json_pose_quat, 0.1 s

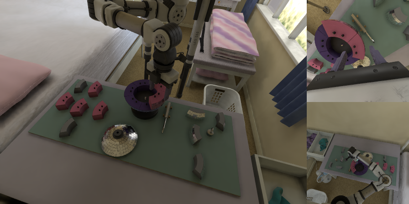R 667 43 193, 0 -1 -100, 49 87 -1, 68. Base. Camera 1069 97 604, -64 -12 -76, -26 96 7
{"arm": {"position": [0.667, 0.043, 0.193], "rotation": [0.002, 0.252, 0.968, -0.005], "gripper": 0.068}, "base": [0.000, 0.000, 0.000]}

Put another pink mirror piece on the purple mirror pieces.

{"arm": {"position": [0.662, 0.008, 0.194], "rotation": [0.002, 0.230, 0.973, -0.005], "gripper": 0.072}}
